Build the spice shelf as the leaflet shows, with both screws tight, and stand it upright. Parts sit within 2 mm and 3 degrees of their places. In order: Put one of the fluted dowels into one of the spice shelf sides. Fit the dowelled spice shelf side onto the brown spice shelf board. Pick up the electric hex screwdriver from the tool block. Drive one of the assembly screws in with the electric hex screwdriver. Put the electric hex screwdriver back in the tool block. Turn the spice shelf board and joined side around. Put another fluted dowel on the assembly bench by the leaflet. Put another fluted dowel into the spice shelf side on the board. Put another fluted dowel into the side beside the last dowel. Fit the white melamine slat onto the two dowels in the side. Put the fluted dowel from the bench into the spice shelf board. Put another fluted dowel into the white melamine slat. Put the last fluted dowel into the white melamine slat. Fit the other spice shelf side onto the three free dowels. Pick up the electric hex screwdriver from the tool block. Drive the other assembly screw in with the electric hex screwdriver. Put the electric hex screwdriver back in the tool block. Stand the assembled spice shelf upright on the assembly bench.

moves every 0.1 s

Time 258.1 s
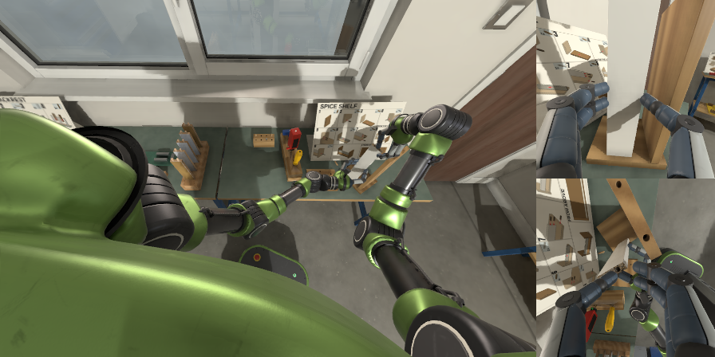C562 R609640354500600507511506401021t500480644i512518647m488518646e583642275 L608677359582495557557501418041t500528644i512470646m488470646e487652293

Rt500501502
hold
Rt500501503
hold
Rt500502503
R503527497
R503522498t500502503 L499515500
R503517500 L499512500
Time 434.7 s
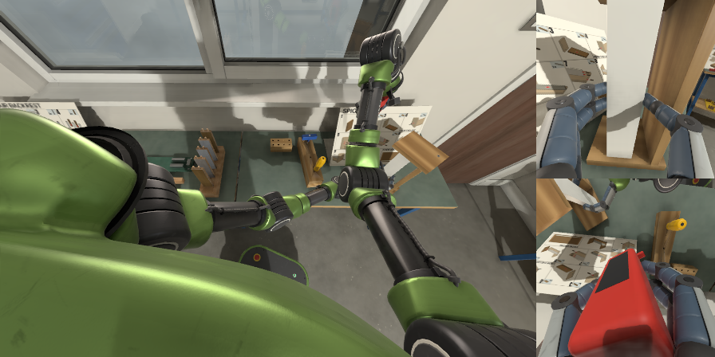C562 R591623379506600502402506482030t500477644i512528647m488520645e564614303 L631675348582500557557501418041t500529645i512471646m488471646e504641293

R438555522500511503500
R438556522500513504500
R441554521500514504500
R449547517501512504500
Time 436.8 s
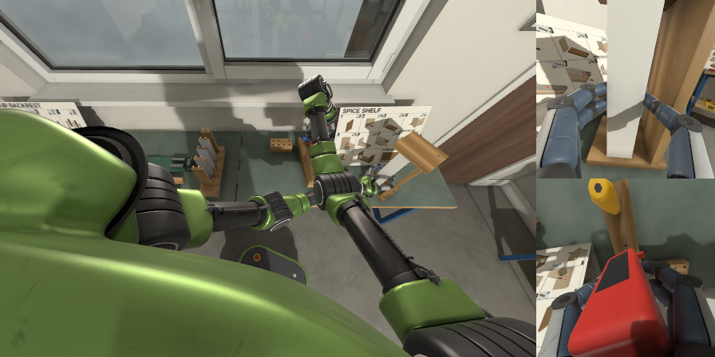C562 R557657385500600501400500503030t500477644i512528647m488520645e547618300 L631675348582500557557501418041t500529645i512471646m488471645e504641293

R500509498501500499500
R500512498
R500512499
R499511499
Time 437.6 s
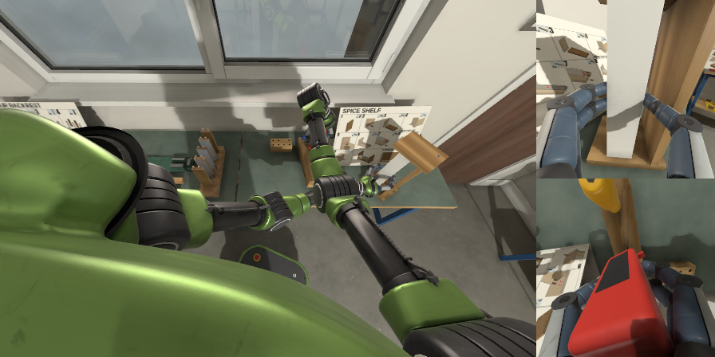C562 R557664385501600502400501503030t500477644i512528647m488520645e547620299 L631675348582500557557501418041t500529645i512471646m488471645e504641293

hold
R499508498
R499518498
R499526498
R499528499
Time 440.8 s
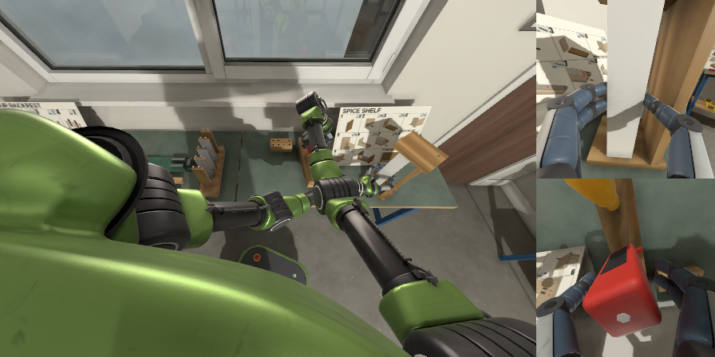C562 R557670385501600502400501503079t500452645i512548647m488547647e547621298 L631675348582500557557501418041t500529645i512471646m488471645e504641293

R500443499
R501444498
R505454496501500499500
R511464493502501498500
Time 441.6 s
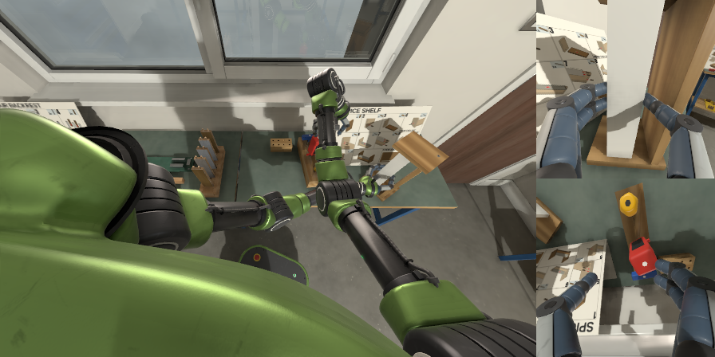C562 R566646380506599509400506506079t500452645i512548647m488547647e550625296 L631675348583500557557501417041t500529645i512471646m488471645e505641293

R555493441516506491500
R559493434516507491500
R561493431515508493500
R562492430514509494500
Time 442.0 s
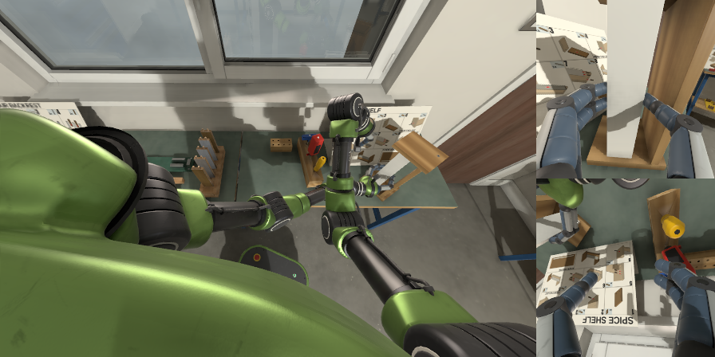C562 R584644361516595526402512515079t500452645i512548647m488547647e556642278 L631675348582500557557501418041t500529645i512471646m488471645e504641293

R563491430513511496500
R563491430513512498500
R563492431512513499500
R563494432511514500500
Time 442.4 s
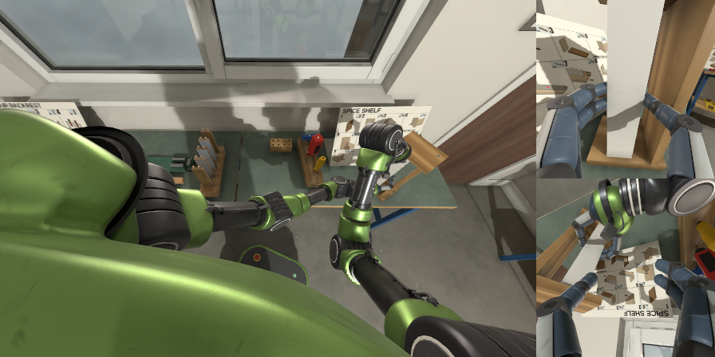C562 R605641340522590537405512528079t500452645i512548647m488547647e563651261 L631675348582500557557501418041t500529645i512471646m488471645e504641294

R562497432510516501500
R562500433510517501500
R561503433509519501500
R561504432509520501500
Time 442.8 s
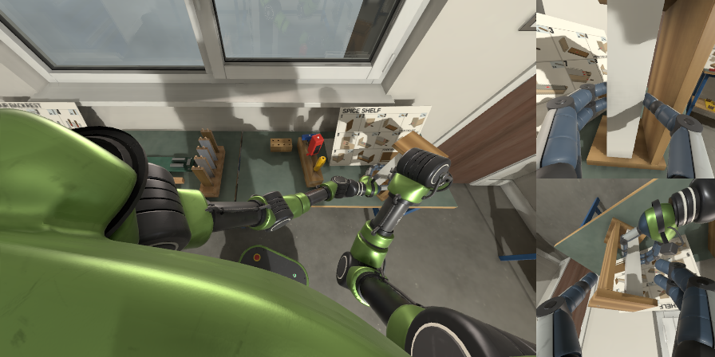C562 R625641319528586543411506546079t500452645i512548647m488547647e567656248 L631675348582500557557501418041t500529645i512471646m488471645e504641294

R561505432509521500500
R561505431508521500500
R560503431508520499500
R559499431507519497500
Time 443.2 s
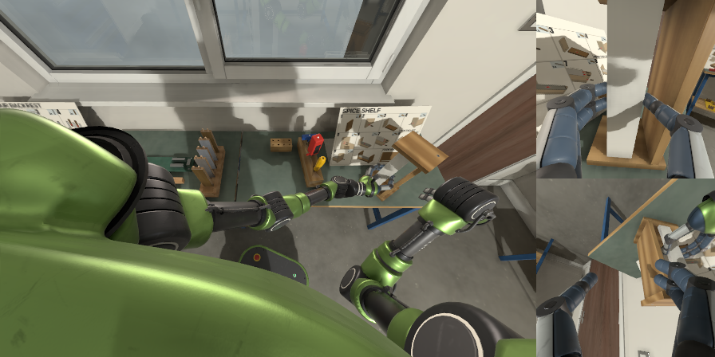C562 R645643297537582544423500564079t500452645i512548647m488547647e569658238 L631675348582500557557501418041t500529645i512471646m488471645e504641294

R557495430507518496500
R555492430506517495500
R548493433506515495500
R539495438505513495500
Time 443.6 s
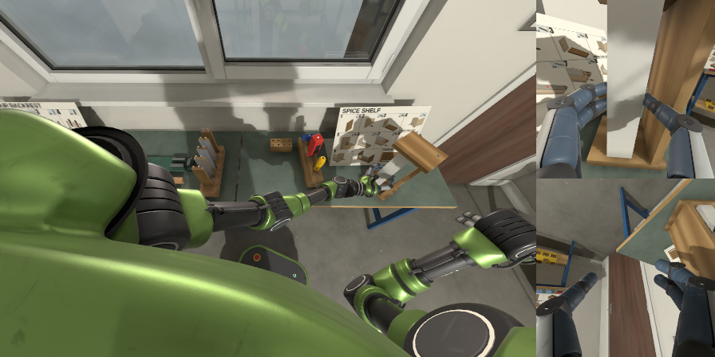C562 R663641275548577542436497577079t500452645i512548647m488547647e572658233 L631675348582500557557501418041t500529645i512471646m488471645e504641294

R527499447504511496500
R518501457503508497500
R509502472
hold
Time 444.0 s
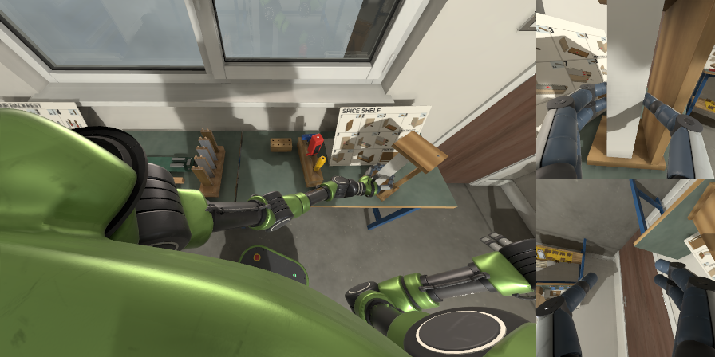C562 R670642261554574541444496583079t500452645i512548647m488547647e571658229 L631675348582500557557501418041t500529645i512471646m488471645e504641294

hold
R499499498
hold
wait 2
R499502499e501503501 Le500504499
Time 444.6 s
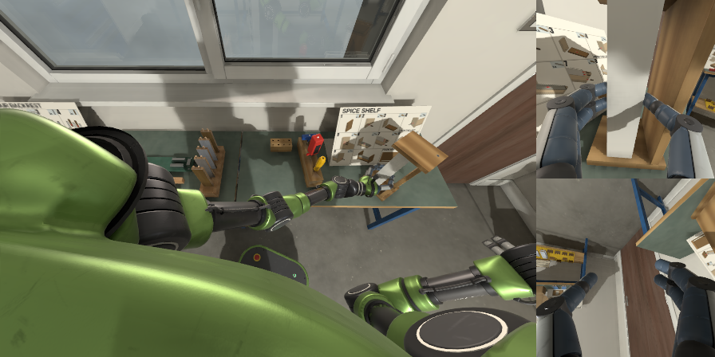C562 R671642259555573540445496583079t500452645i512548647m488547647e571658229 L631675348582500557557501418041t500529645i512471646m488471645e504641294

R499506500e501507501 Le498509498
R499510500e501511501 L499497499e496515497
R498514500e501515501 Le494520497
R498517499e501519501 Le493525496
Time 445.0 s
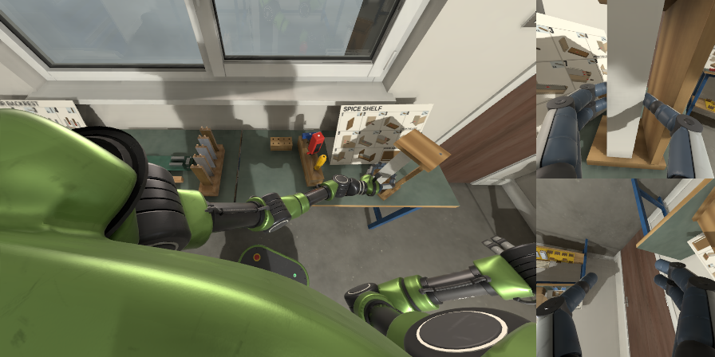C562 R671642259555573540445496583079t500452645i512548647m488547647e571658229 L631672348582500557557501418041t500529645i512471646m488471645e503642293

R498521499e501523501 Lt500463484i500532488m500533487e493528496
R499523499e501525501 Le493530496
R499525499e501526501 Le494531497
R499526499e500527500 Le495531497
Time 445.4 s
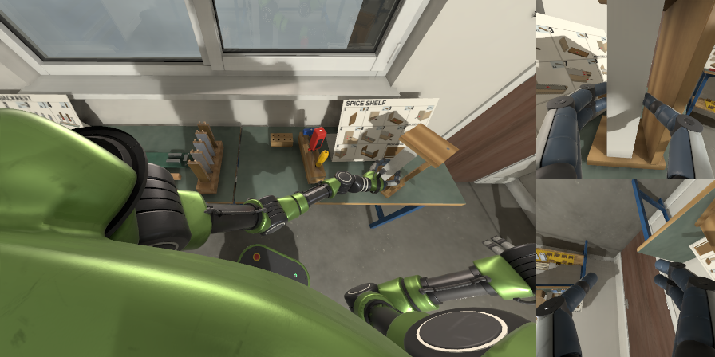C562 R671642259555573540445496583079t500452645i512548647m488547647e571657229 L631664348582501557557501418041t500529645i512471646m488471645e500643292

R499527499e500528500 Le496531498
R499527499e500528501 Le497530498
R498526500e501528501 L499498500e498530499
R498524500e501526501 Le499527499
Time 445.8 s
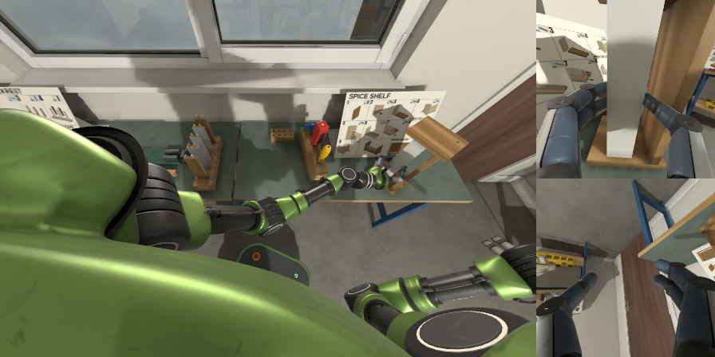C562 R671642259555573540445496583079t500452645i512548647m488547647e571657229 L631655348582501557557501418041t500529645i512471646m488471645e499644291

R498521500e501523501 Le499524500
R499517499e501519501 Le500519500
R499514499e501515501 Le500515500
R499510499e500511500 L499499500
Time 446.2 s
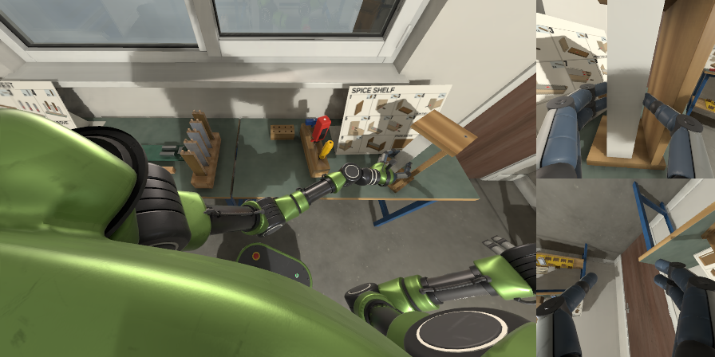C562 R671642259555573540445496583079t500452645i512548647m488547647e571658229 L631649348582500557557501418041t500529645i512471646m488471645e498645291

Re500507500
hold
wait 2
L499497499
L499495499
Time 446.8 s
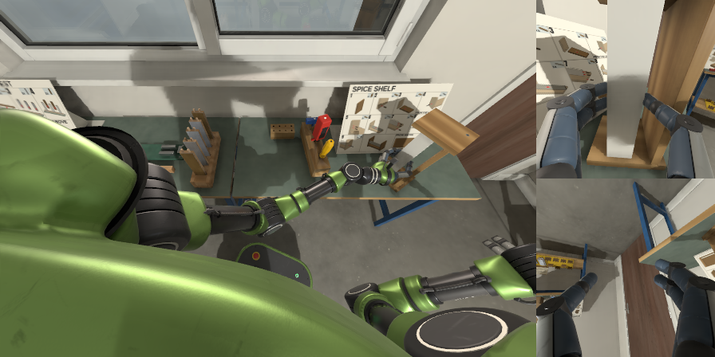C562 R671642259555573540445496583079t500452645i512548647m488547647e571658229 L631648349582500557557501418041t500529645i512471646m488471645e498646291

L498493499502499501500
L497492498504497502500
L496490497507495505500
L495489496510493507500
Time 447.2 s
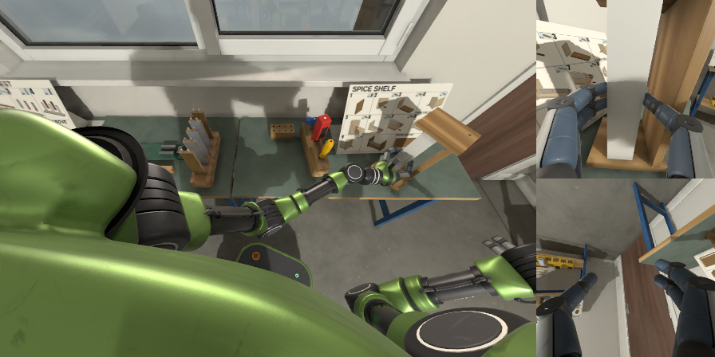C562 R671642259555573540445496583079t500452645i512548647m488547647e571658229 L631646348581501559559507420041t500529645i512471646m488471645e498646290

L494487495513491510500
L493486495515490511500
L492486495516489513500
L492487496517488514500
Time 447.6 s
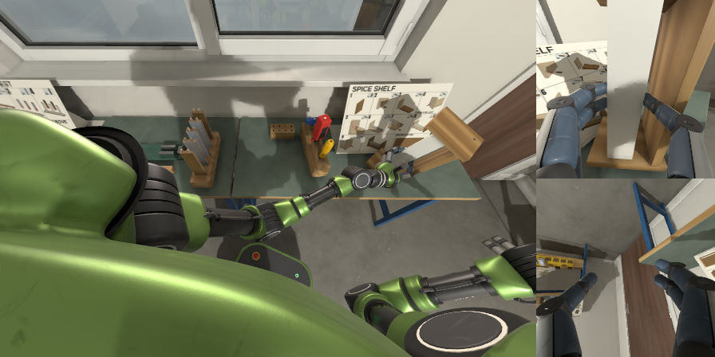C562 R671642259555573540445496583079t500452645i512548647m488547647e571658229 L629643347574500567565526428041t500529645i512471646m488471645e497647287

L491490496516487515500
L491492496516487515500
L491494496515487516500
L492496495515487516500
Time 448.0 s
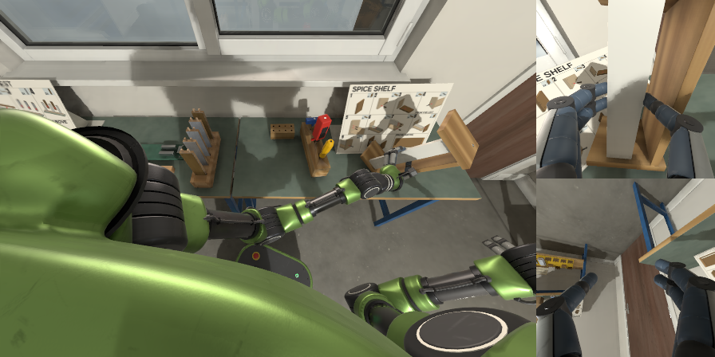C562 R671642259555573540445496583079t500452645i512548647m488547647e571658229 L626641346565500576566549444041t500529645i512471646m488471645e498648284

L492498496514487517500
L492499495514487517500
L492501496513488517500
L492503496512488517500
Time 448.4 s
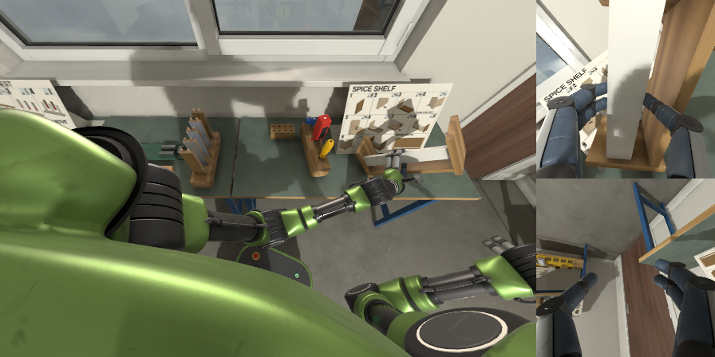C562 R671642259555573540445496583079t500452645i512548647m488547647e571658229 L624642345554499584561569461041t500529645i512471646m488471645e501647281

L492506496511488518500
L492508495511487518500
L492509495510487519500
L492510495510487519500
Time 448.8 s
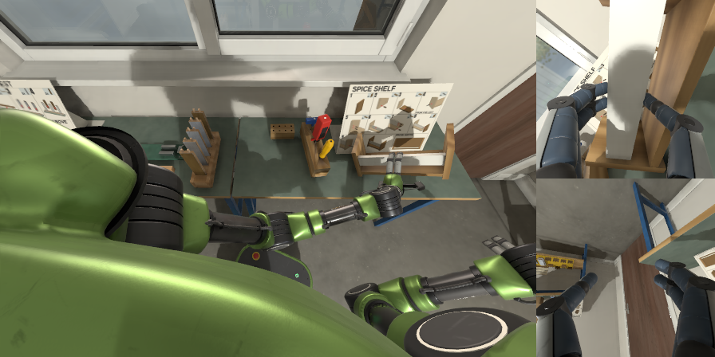C562 R671642259555573540445496583079t500452645i512548647m488547647e571658229 L622645344543499590549584478041t500529645i512471646m488471645e505644279

L491511495509488519500
L491512495508488519500
L491513495507488519500
L492514495507488520500
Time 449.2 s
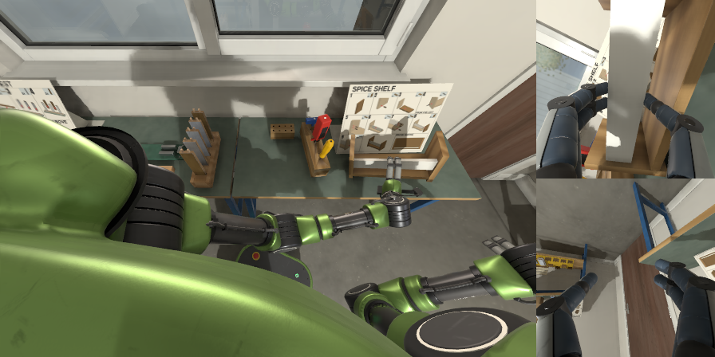C562 R671642259555573540445496583079t500452645i512548647m488547647e571658229 L619650342531499595531595491041t500530645i512472646m488472645e510641277

L492516495507488520500
L492517495506488520500t500461483m500531487
L492515496505489518500
L493513496504491516500
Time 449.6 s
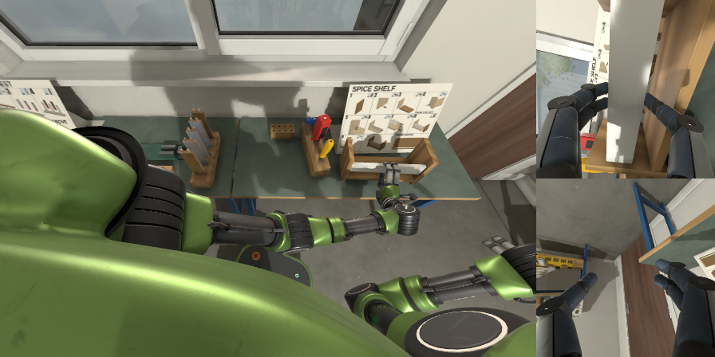C562 R671642259555573540445496583079t500452645i512548647m488547647e571658229 L617656341519499598510599499041t500530645i512472646m488472645e517635276

L495510497503493512500
L496507497503495509500
L496503498
L497501499502498503500
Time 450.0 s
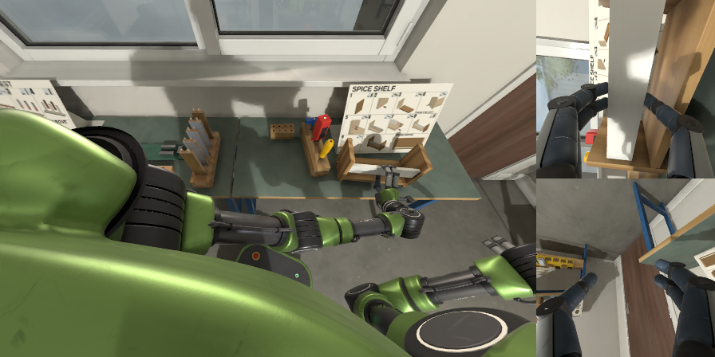C562 R671642259555573540445496583079t500452645i512548647m488547647e571658229 L616659341514499599500600501041t500530645i512472646m488472645e522630275

hold
hold
hold
hold
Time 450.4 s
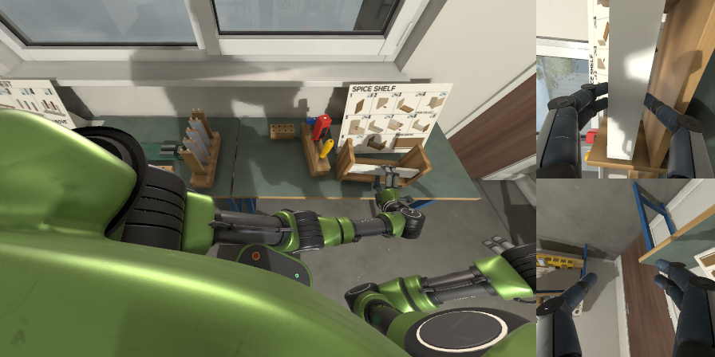C562 R671642259555573540445496583079t500452645i512548647m488547647e571658229 L616660341513499599499600501041t500530645i512472646m488472645e523629275

hold
L498500499504500499500
L498502499505501498500
L499505499505501498500
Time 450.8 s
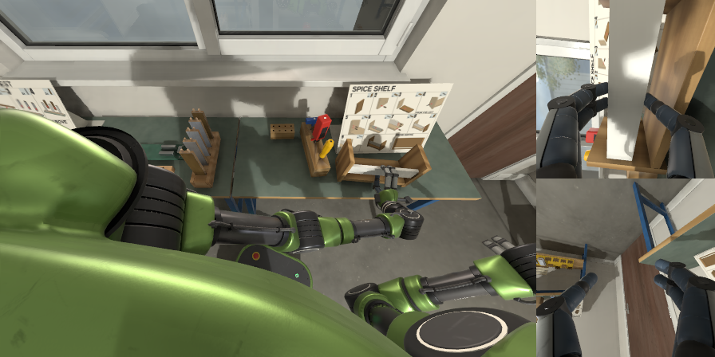C562 R671642259555573540445496583079t500452645i512548647m488547647e571658229 L616660341513497599500600504041t500530645i512472646m488472645e523629275

L499505500
L498504500503500499500
hold
hold
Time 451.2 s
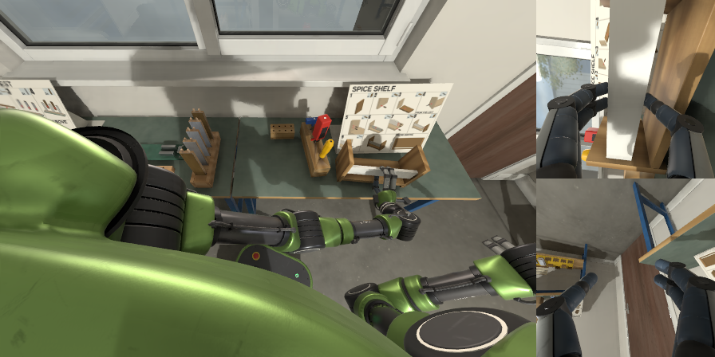C562 R671642259555573540445496583079t500452645i512548647m488547647e571658229 L616662341514494599501600506041t500530645i512472646m488472645e524629275

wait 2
L498500499500500500500t500479494i500516496m500516496
Lt500501500i500501500m500501500
Lt500502500i500499500m500499500
Lt500503500i500498500m500498500
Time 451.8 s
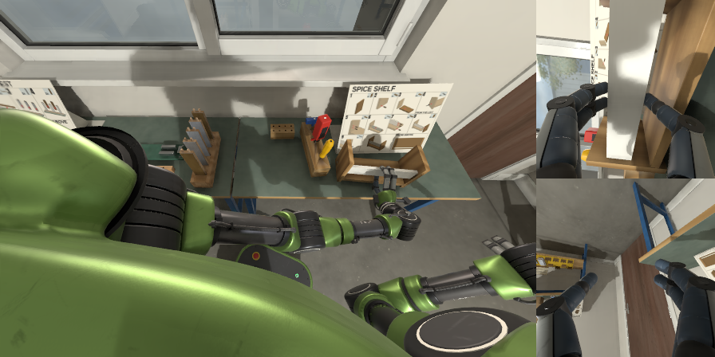C562 R671642259555573540445496583079t500452645i512548647m488547647e571658229 L616662341514495599501600505045t500532645i512470647m488470646e524629275

L498500500t500503500i500497500m500497500
Lt500507500i500493500m500494500
Lt500506500i500492499m500493500
Li500494500m500495501
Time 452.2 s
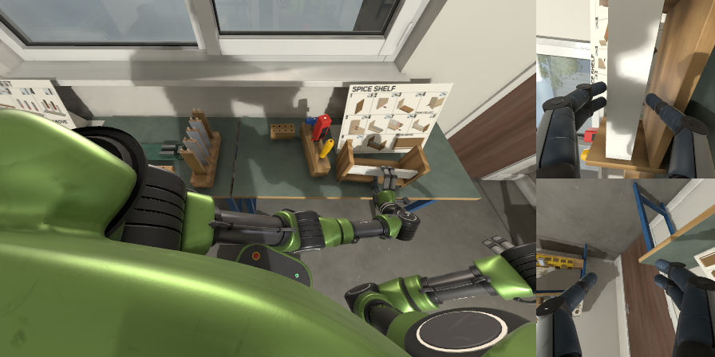C562 R671642259555573540445496583079t500452645i512548647m488547647e571658229 L616662341514495599501600505056t500537645i512464647m488465646e524629275

Li500498500
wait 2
L499498499
L499497496
L498497491
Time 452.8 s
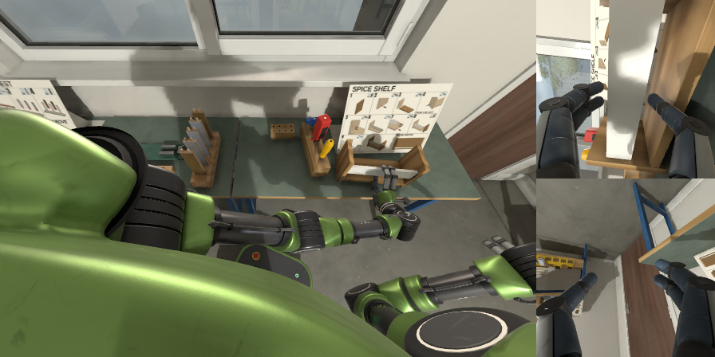C562 R671642259555573540445496583079t500452645i512548647m488547647e571658229 L616662340514494599501600505060t500539645i512462647m488462647e524629275

L496499482
L495500472
L494500466
L495496467
